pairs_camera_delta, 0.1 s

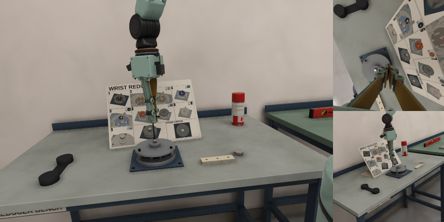R -56 25 809, 7 97 25, 38 -25 89, 4. Base. Camera 367, -6 -97 -25

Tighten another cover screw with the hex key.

position x=+0 y=+1 z=+0 rotation rx=+0.9 ry=+14.2 rz=+3.9 grip=-4 | base forward=+0 left=+0 turn_left=+0.0
